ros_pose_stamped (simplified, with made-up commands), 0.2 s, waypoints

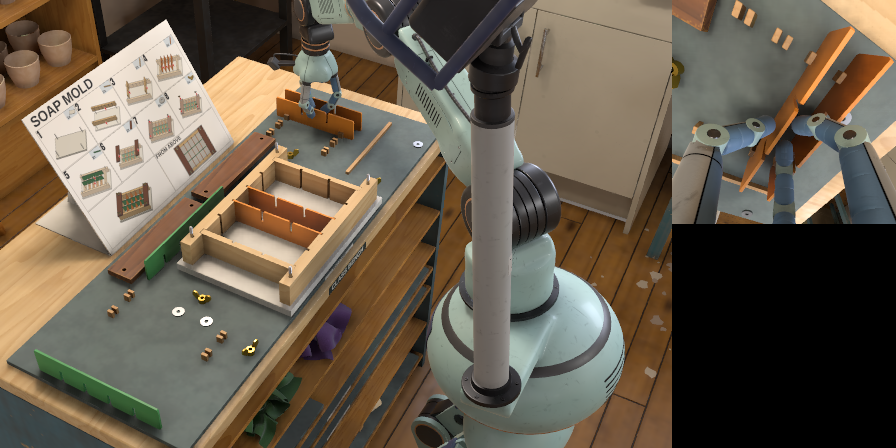R 535 -357 60, 1 0 -100, 0 -100 0, 20, tips 0 -18 146, 15 9 146, -16 9 147. Base. Camera -285 1069 1168, 35 -66 -66, -88 -48 1
pose: {position: {x: 0.5350, y: -0.3570, z: 0.0595}, orientation: {x: 1.000, y: 0.002, z: 0.004, w: 0.002}}
gripper: {position: 0.0198}
thumb: {thumb_x: 0.0000, thumb_y: -0.0182, thumb_z: 0.1461}
index: {index_x: 0.0149, index_y: 0.0087, index_z: 0.1461}
middle: {middle_x: -0.0156, middle_y: 0.0094, middle_z: 0.1465}
base: {forward: 0.0000, left: 0.0000, turn_left: 0.000}

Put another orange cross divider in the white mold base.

pose: {position: {x: 0.5350, y: -0.3570, z: 0.0545}, orientation: {x: 1.000, y: 0.002, z: 0.004, w: 0.003}}
gripper: {position: 0.0201}
thumb: {thumb_x: 0.0000, thumb_y: -0.0181, thumb_z: 0.1461}
index: {index_x: 0.0153, index_y: 0.0088, index_z: 0.1462}
middle: {middle_x: -0.0155, middle_y: 0.0093, middle_z: 0.1464}
